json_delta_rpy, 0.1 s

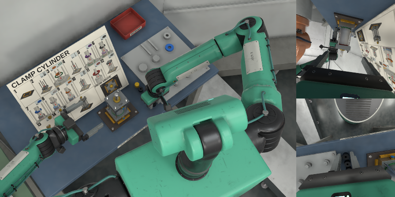R 447 -134 14, 0 0 -100, -21 98 -1, 29. L 463 134 138, 26 -94 -21, 96 26 0, 110. Base. Camera -90 230 1436, 36 -22 -91, -46 -89 4

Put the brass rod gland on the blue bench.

{"right": {"position": {"x": 0.1, "y": 0.4, "z": 6.3}, "rotation": {"roll": 0.4, "pitch": 0.0, "yaw": 0.0}, "grip": 0.36}}
